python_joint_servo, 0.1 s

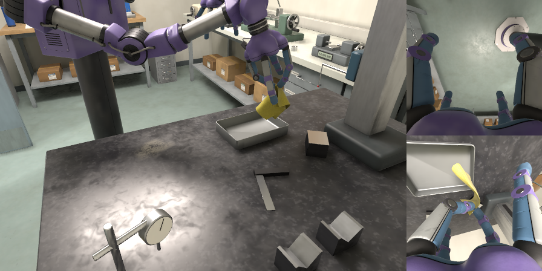R joints 61 -18 53 26 -111 42, 838 -49 183, 39 6 -92, 91 8 40, 0, tips 0 -12 176, 123 0 175, 1 8 174, -116 0 177. L joints -8 131 121 -78 74 -85, 444 406 243, 0 0 -100, 0 -100 0, 195, tips 0 110 179, 110 0 179, 0 -110 179, -110 0 179. Camera 955 -931 528, -34 78 -53, 92 39 -2
right.servo_j([1.064, -0.307, 0.919, 0.447, -1.939, 0.738])
right.gripper.move(0.000)
right.move_thumb(0.000, -0.012, 0.176)
right.move_index(0.123, 0.000, 0.175)
right.move_middle(0.001, 0.008, 0.174)
right.move_ring(-0.116, 0.000, 0.177)
left.servo_j([-0.138, 2.288, 2.115, -1.357, 1.296, -1.479])
left.gripper.move(0.195)
left.move_thumb(0.000, 0.110, 0.179)
left.move_index(0.110, 0.000, 0.179)
left.move_middle(0.000, -0.110, 0.179)
left.move_ring(-0.110, 0.000, 0.179)

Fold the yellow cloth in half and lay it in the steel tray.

right.servo_j([1.127, -0.323, 0.806, 0.370, -1.760, 0.654])
right.gripper.move(0.001)
right.move_thumb(0.000, -0.004, 0.172)
right.move_index(0.130, 0.000, 0.170)
right.move_middle(0.000, 0.000, 0.169)
left.servo_j([-0.137, 2.285, 2.115, -1.358, 1.297, -1.479])
